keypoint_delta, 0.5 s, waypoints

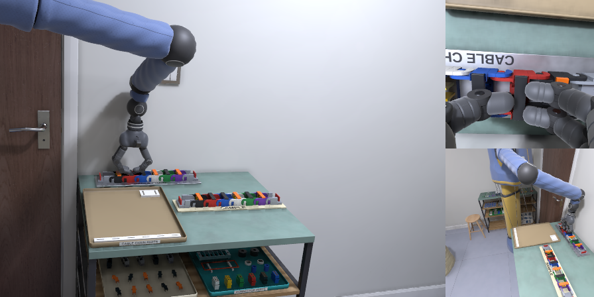R -297 677 1813, -4 100 -1, -95 -5 -32, 10, tips 0 -18 158, 15 15 159, -15 15 159. Base. Camera 717, 3 29 96, 100 -10 0

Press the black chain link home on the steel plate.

R498464499514500505487499496t500494500i500508501m500508501 B500500500
